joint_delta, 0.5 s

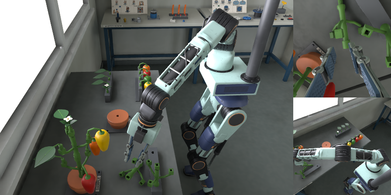R joints -67 58 -27 68 15 47 160, 487 503 128, 27 2 -96, -87 43 -24, 31. Torso joints 410. Base. Camera 473 1094 821, -5 -82 -58, -100 6 0

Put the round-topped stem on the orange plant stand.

R480552461467554490557500 B500500500
